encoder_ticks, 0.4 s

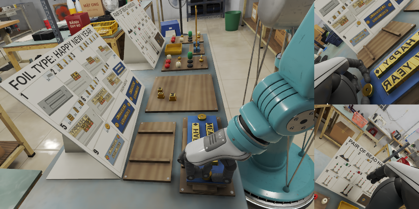R joints 41 8 -35 118 8 -114 38, 464 -89 320, 0 0 -100, 100 0 0, 96, tips 15 -12 123, 21 106 124, 4 106 125. L joints -17 83 -54 86 -64 -22 164, 215 572 14, 0 0 -100, -96 -27 0, 10, tips 8 -29 106, 28 -65 108, 6 -44 71. Torso joints 426. Base. Camera 170 821 379, 38 -73 -56, -92 -38 -13
2519,2138,1651,3388,2140,748,2483,96,15,-12,123,21,106,124,4,106,125,1857,2996,1434,3029,1322,1793,3915,10,8,-29,106,28,-65,108,6,-44,71,426,0,0,2048

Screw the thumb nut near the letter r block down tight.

2519,2138,1651,3388,2140,748,2483,96,15,-12,123,21,106,124,4,106,125,1857,2996,1434,3030,1322,1792,3915,10,19,-30,105,18,-63,107,6,-44,71,426,0,0,2048
